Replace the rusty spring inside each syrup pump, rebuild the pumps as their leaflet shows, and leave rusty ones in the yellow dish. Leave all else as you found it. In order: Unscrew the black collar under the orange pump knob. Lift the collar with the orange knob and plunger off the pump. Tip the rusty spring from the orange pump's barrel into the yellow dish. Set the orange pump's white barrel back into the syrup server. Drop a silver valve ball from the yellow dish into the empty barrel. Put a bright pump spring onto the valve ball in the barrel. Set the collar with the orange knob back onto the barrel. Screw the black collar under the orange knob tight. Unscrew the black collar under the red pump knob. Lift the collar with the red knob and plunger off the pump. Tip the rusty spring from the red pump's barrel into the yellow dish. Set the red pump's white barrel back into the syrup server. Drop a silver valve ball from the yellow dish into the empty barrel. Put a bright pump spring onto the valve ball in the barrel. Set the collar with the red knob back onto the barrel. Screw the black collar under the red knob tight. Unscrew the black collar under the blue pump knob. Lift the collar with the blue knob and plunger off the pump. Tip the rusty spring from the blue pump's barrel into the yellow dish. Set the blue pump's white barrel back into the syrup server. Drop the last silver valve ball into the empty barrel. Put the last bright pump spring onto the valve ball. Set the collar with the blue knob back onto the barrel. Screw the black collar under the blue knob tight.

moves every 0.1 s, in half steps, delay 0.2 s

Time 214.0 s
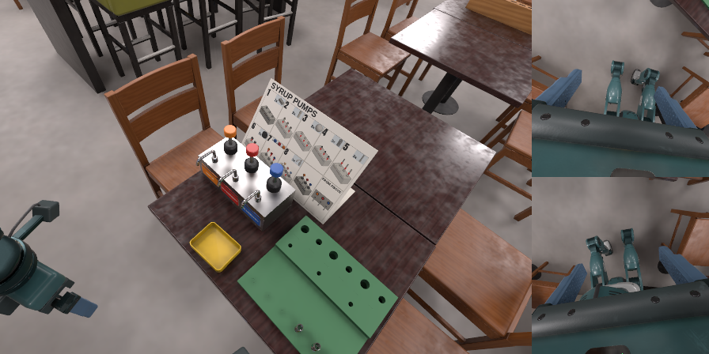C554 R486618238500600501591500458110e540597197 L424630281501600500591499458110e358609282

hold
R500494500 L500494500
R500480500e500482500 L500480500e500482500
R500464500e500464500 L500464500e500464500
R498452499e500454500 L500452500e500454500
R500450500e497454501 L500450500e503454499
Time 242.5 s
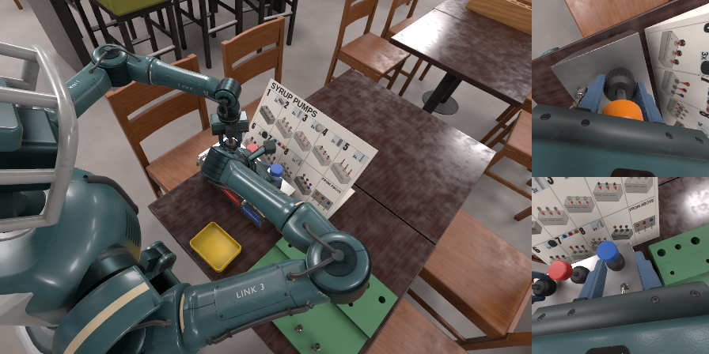C554 R517653363558571541558500418044e533599284 L484679407501600501588499547044e411615417

L500498500500392500500
L500500500500394500500
L500500500500394500500
L500500500500392500500
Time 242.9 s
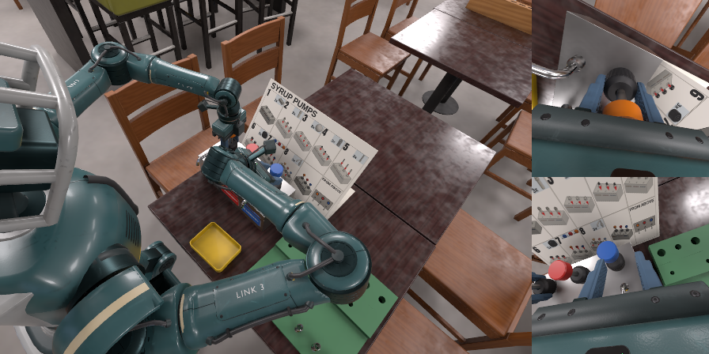C554 R517653363558571541558500418044e533599284 L484679407500600501529499596044e411615417

L500500500500392500500
L500500500500392500500e501488498
L500500500500392500500
L500500500500392500500
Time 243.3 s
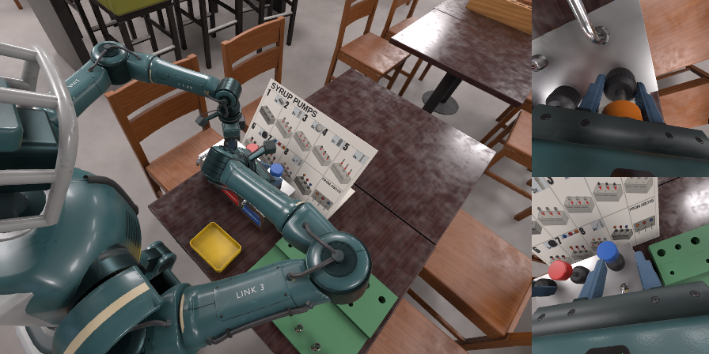C554 R517653363558571541558500418044e533599284 L485679407499600501452499588044e411613417

R500500500 L500500500500392500500
L500498500500392500500
L500498500500392500500
L500498500500392500500
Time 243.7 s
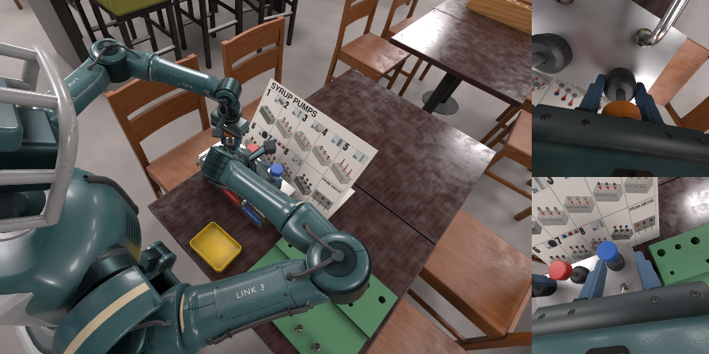C554 R517653363558571541558500418044e533599284 L485679407499600500407499537044e411612417

L500500500500392500500
L500500500500392500500
L500500500500398500500e504488497
L500498500500418500500
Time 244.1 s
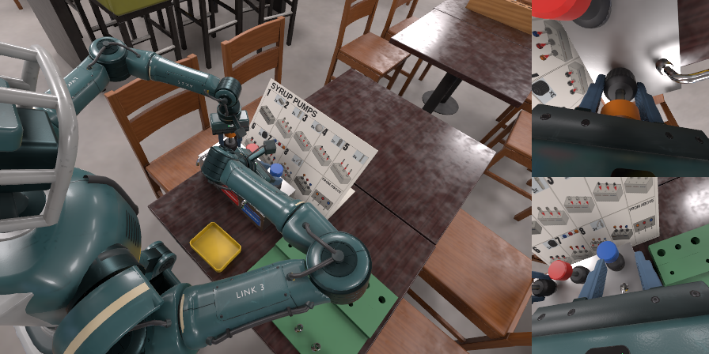C554 R517653363558571541558500418044e533599284 L485679408499600500409499459044e411611416

L500498500500442500500
L500494500500468500500
L500490500
hold
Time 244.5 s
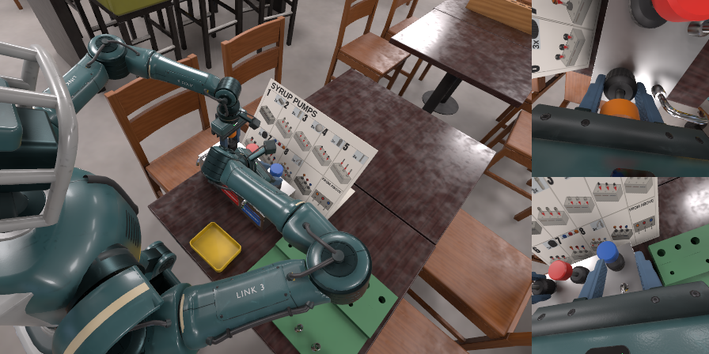C554 R517653363558571541558500418044e533599284 L485679408500600499443499418044e411609416

L500496500
hold
hold
L500488500
L500476500
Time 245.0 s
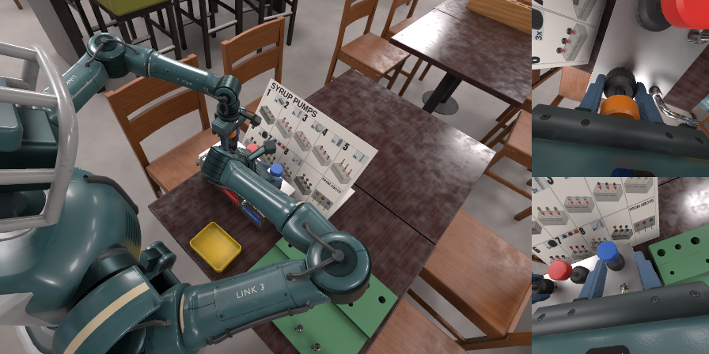C554 R517653363558571541558500418044e533599284 L485677408500600499444499417044e411609416

L500454500
R499500502 L500438500
R494500508 L500428500
R486500520 L500424500
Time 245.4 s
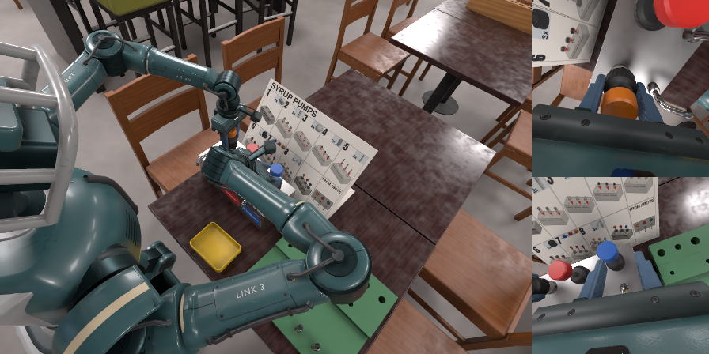C554 R517653363558571541558500418044e533599284 L485670408500600499444500417044e410605416

R473498540 L497414501
R460498561 L496406503
R451498578 L487410509
R446498589 L473424518
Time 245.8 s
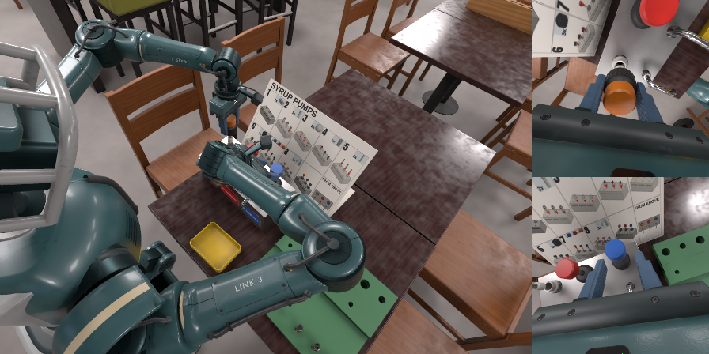C554 R512653371558571541558500418044e530598294 L484650408500600500444500417044e409597414

R442498592 L451452536498500499500
R441498591 L430476545
R437500594 L415490553497500496500
R439504590 L408496557
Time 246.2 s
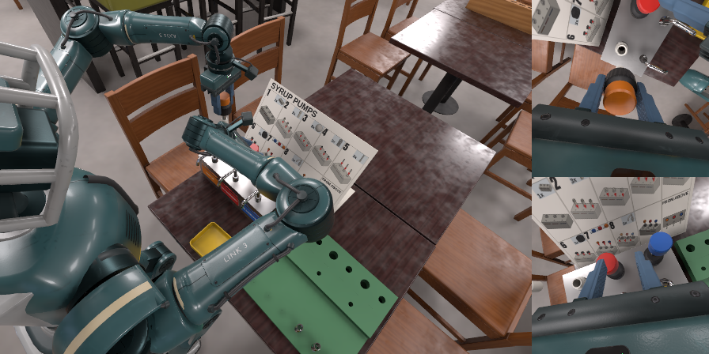C554 R500653390558571540557500418044e519599314 L475639415500600499444499417044e399593416

R447518578 L408498559499500497500e407508516
R459532564 L413498557498500499500
R475546541 L426496548498500499500
R487552521 L440498539498500499500
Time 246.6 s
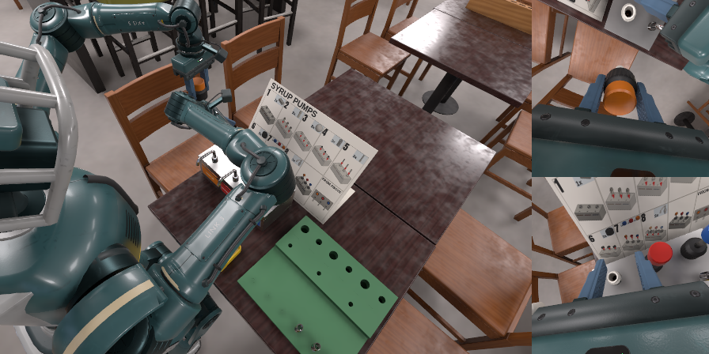C554 R489655406558571540557500418044e505603328 L458638425503600498444500417044e379595420

R495544509 L459498528
R498528504 L476500517
R502512501 L489500508
R503504499
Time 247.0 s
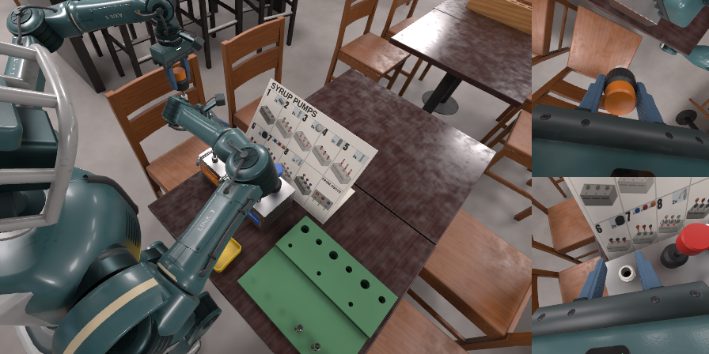C554 R486665410558571541558500418044e502608331 L446638433504600497444499417044e371598420

hold
hold
R499510497
R499520497
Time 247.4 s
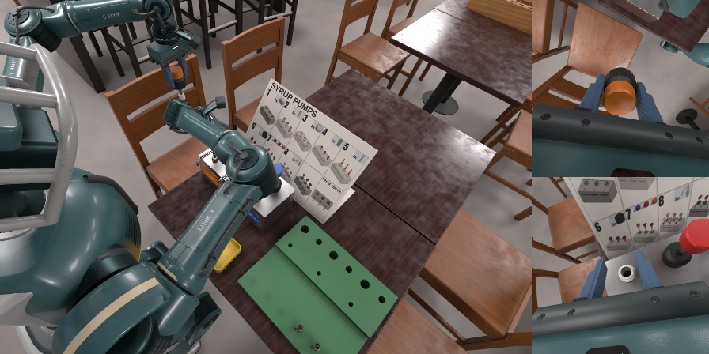C554 R486666410558570541558500418044e502609331 L445638433504600497444499417044e370598420

R500534496
R497542496
R497542496
R500532500
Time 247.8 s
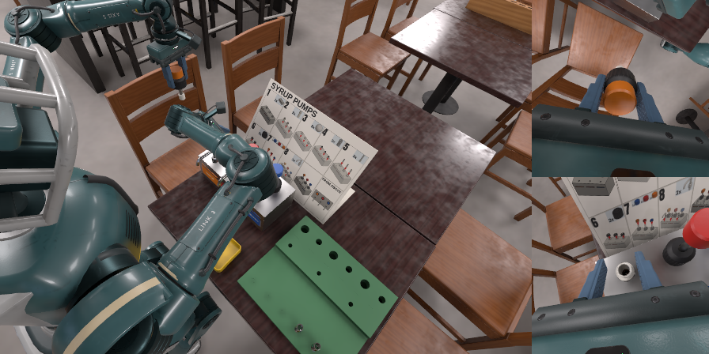C554 R486672409558571541558500418044e502612332 L445638433504600497444499417044e370598420

R500522500
R500516500500500500471
R501510498
hold
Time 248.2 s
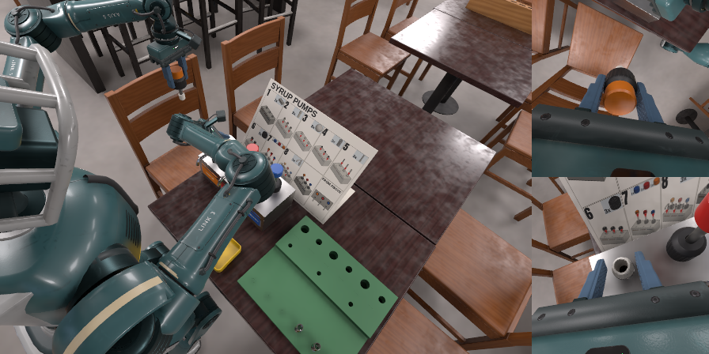C554 R486678409558570541558500418043e501615332 L445638433504600497444499417044e370598420

hold
R500500500
hold
hold
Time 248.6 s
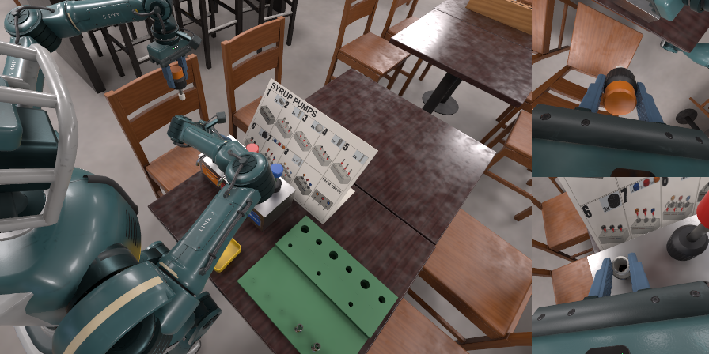C554 R486678409558571541558500418024e501615332 L445638433504600497444499417044e370598420

hold
hold
R500486500
R500468500
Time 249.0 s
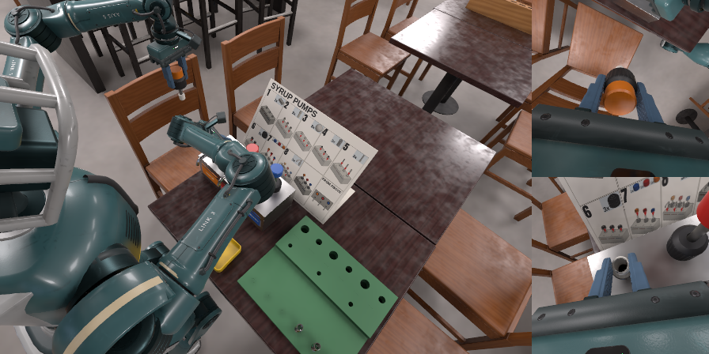C554 R486678409558571541558500418024e501615332 L445638433504600497444499417044e370598420

R500444500
R501426498
R502414501
R502408501
